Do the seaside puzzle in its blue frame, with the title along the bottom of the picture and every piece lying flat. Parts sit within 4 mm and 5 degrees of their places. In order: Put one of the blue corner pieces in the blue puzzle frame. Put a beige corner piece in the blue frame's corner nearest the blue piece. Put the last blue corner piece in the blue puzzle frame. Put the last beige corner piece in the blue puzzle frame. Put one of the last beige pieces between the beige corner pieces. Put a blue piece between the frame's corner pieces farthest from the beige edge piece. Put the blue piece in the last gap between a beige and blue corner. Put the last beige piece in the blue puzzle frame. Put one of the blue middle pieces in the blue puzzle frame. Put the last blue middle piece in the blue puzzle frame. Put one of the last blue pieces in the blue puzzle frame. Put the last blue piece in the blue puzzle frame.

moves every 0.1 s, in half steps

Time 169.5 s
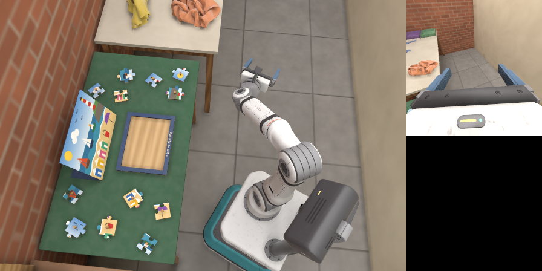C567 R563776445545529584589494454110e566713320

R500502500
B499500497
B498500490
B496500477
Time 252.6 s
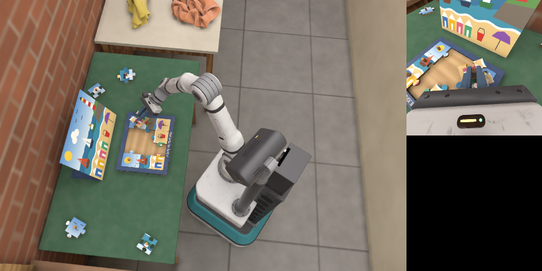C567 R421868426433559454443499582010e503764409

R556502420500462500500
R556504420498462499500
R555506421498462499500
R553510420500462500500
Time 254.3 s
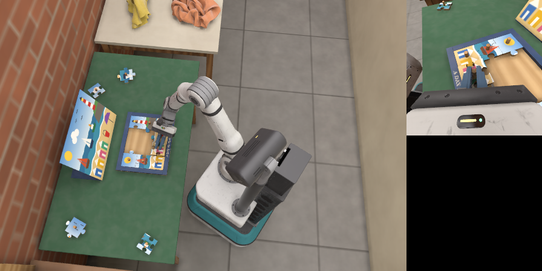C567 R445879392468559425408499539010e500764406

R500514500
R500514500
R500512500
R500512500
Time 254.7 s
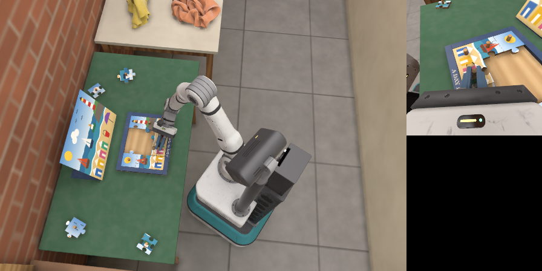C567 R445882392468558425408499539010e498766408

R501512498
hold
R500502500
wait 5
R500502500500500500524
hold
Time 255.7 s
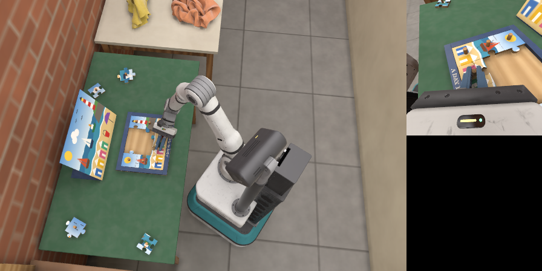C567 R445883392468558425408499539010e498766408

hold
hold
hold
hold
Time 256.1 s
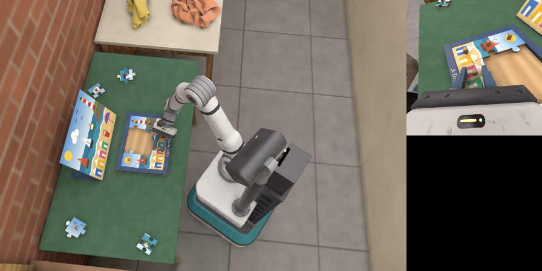C567 R445883392468558425408499539034e497766408

hold
hold
R503480500
R499458494
R486448471503510500500
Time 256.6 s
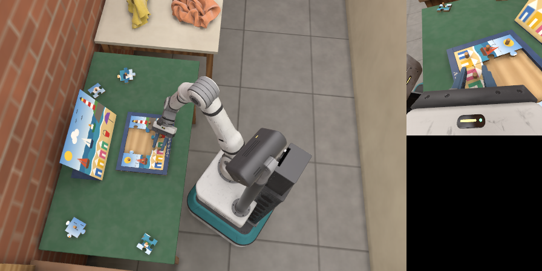C567 R445877391467558426408499540034e500764405

R471450443503522500500
R465462422504528498500
R463476413507532497500
R464488409508532496500
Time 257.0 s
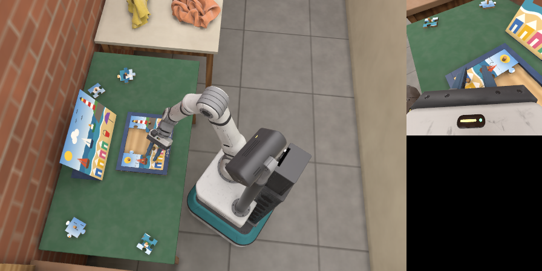C567 R437870374454562437419499558034e509756390

R469492408510530492500
R471496409510530490500
R473496406510530490500
R479498405511528488500
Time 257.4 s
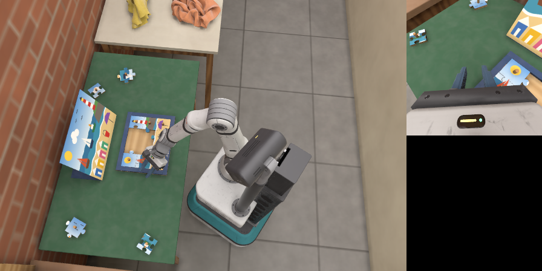C567 R432869354447571453433499574034e516752376

R482500404512526486500
R484500404509526487500
R490500403508526489500
R496500402507524490500
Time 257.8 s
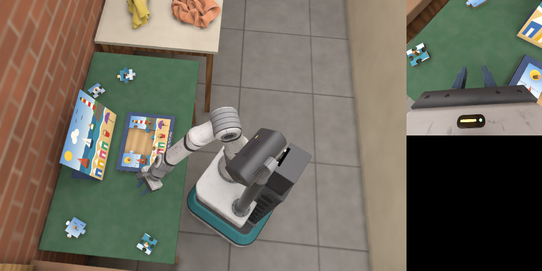C567 R429869334447579469449499586034e519751367

R499502407504522491500
R502502431502516494500
R504500456501510498500
R503498471499506502500
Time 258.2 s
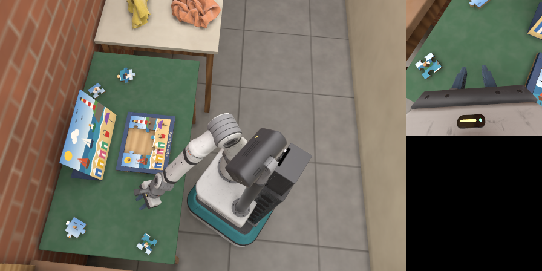C567 R430869320446581477458498591034e518752361

R503500471498506503500
R503502471497506505500e498504489
R503504471498506503500e490494483
R504504463498506503500
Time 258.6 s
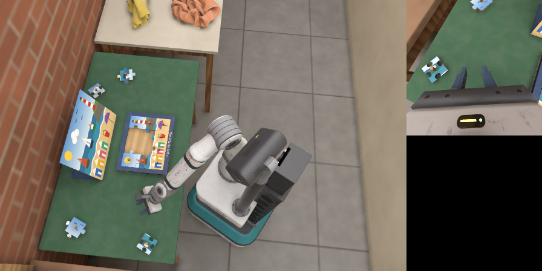C567 R431869314443580478462499593034e518752359

R511510446497510508500
R520502429494516515500
R529504410492518521500
R535508405492518526500
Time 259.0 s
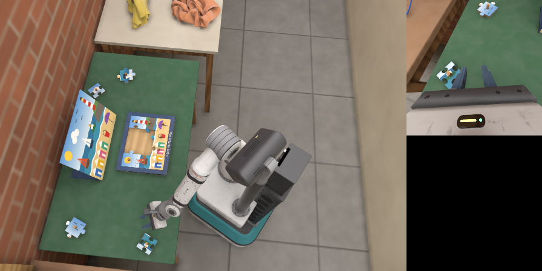C567 R436869299432571482473498596034e517754351

R543514408493518524500
R550524411495516518500
R544534431496512512500
R525538461
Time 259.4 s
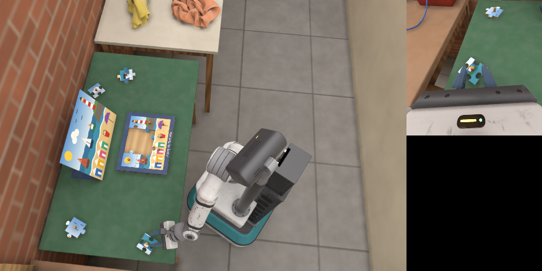C567 R445875282422562488484499599034e517759334

R509532487500502500500
R502516497
hold
R500502500500500500500
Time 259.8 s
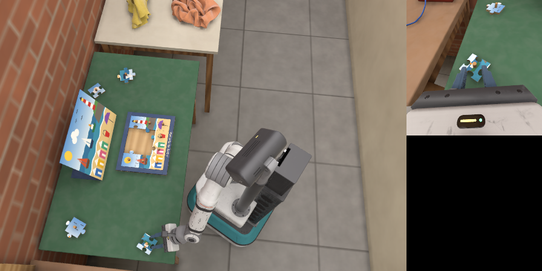C567 R446878281422562489484499599034e516762330

hold
hold
R480516498
R459530496
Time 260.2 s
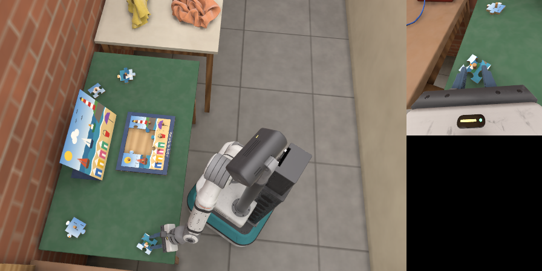C567 R443880281422562489485499599034e514763329

R456536496
R471528497500500500466
R484518499
R493512500
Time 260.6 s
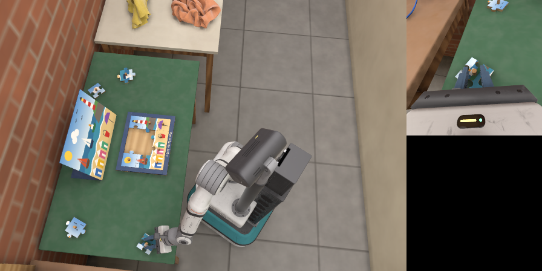C567 R437885280422562489485498599022e508767324

R497506500
hold
hold
hold
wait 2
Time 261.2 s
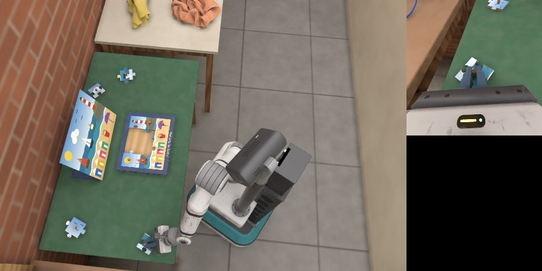C567 R437885280422562489485499599010e508767324

R500480500
R500456507500502500500
R499438536500510500500
R497438571500518500500
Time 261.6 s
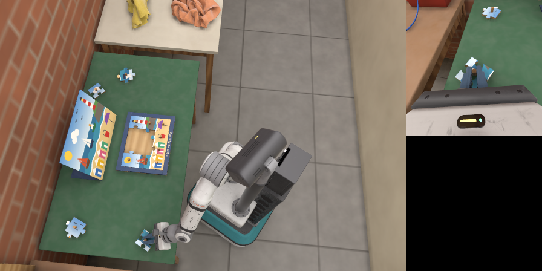C567 R437875285422562492489499599010e512763330

R496452597500524500500
R495472611500526500500
R493486617500528500500
R494492620500530500500
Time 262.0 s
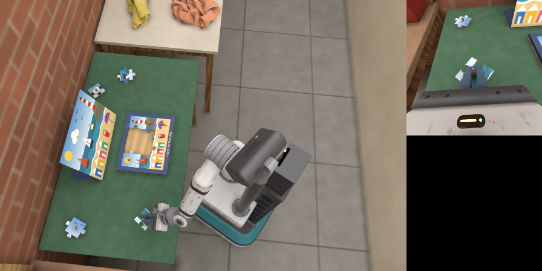C567 R435869309422562507508499600010e516756343

R495496619502530501500
R495500619502530501500
R495500619501530498500
R495500619501530498500
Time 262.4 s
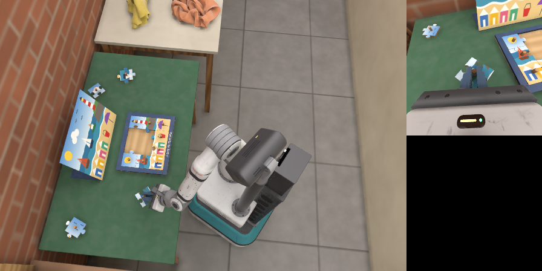C567 R434868334426563523529499596010e517754352

R495502619502530501500
R497504620502530501500
R495502619500530500500
R495502619500530500500
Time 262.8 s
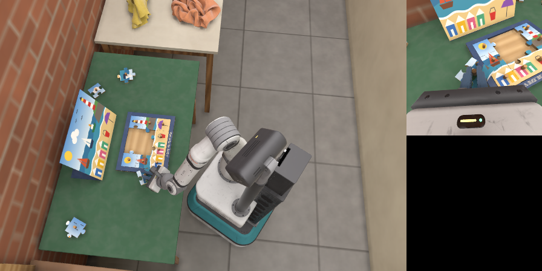C567 R433868359432562539549499587010e517753358

R495502619502530501500
R495504619503530500500
R495506619501530498500
R495506619500530500500
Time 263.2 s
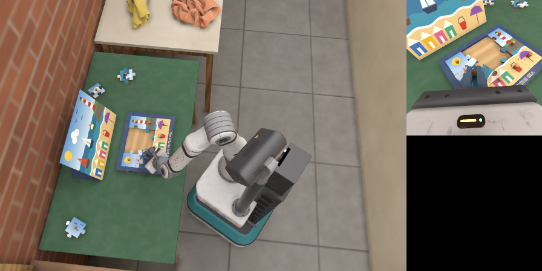C567 R432869384442563552566498575010e514753364

R495508616502530501500
R495514616502530501500
R495524611500528500500
R495534601500524500500
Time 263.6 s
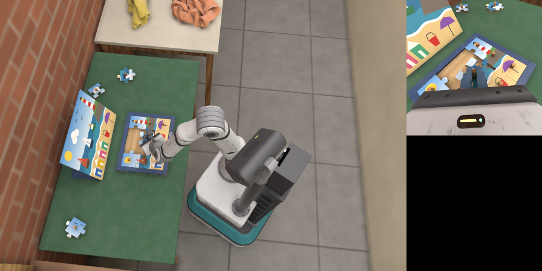C567 R430872408454563563580499560010e506755371

R497542564502516501500
R498544523
R500528503
R500512500
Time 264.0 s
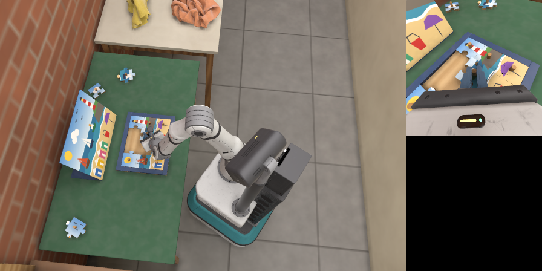C567 R430879414457562566583499556010e497759374

R500504500
hold
hold
R500506500
R500510500
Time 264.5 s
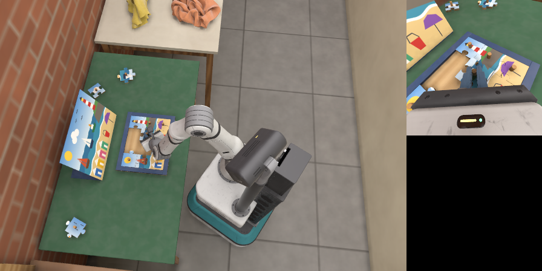C567 R430879414457562566583499556010e496759374

R500512500
R500512500
R500514500
R500514500
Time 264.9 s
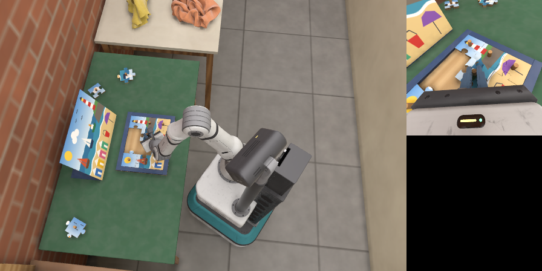C567 R430882414457562566583499556010e494761374

R500514500
R500512500
hold
R500502500
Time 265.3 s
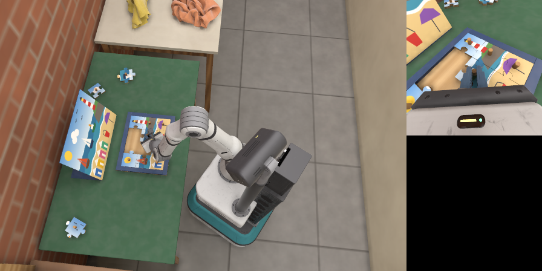C567 R430883414457562566583499556010e492762374

hold
hold
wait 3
R500502500498500499524
hold
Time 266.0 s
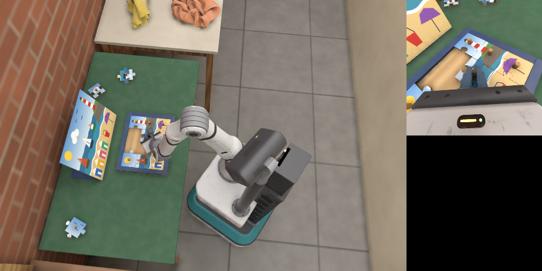C567 R430883414457562565583499556010e492761374

hold
hold
hold
hold
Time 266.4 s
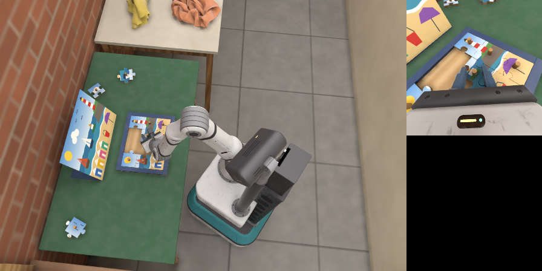C567 R430883414457563565583499556034e492761374

hold
hold
R502478501
R498454506500502500500
R489440534500508500500
